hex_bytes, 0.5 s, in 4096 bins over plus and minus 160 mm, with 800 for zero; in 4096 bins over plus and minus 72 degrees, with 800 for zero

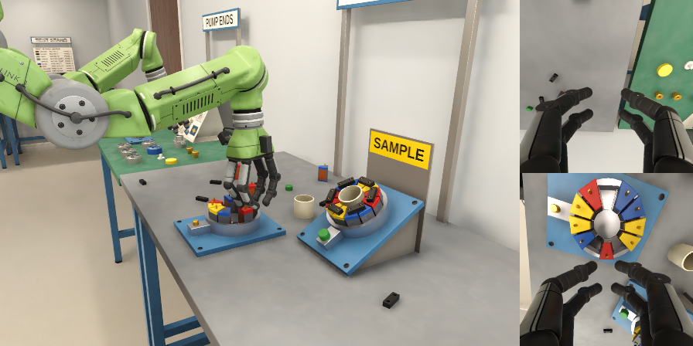R -13 295 731, 6 100 -6, 70 0 72, 24, tips 18 -20 146, 18 20 146, -18 14 145, -18 -15 145. L -259 230 1204, 28 95 17, -49 -1 87, 40, tips 18 28 147, 18 -28 147, -18 -28 146, -18 28 147. Base. Camera 1263, 0 31 95, 100 1 0

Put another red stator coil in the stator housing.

3C368E6527927944A8B028007DA80080083180080084F80C8007B28075903E8A8067D7004B4AE5800800800800800800800800800800800800800800800
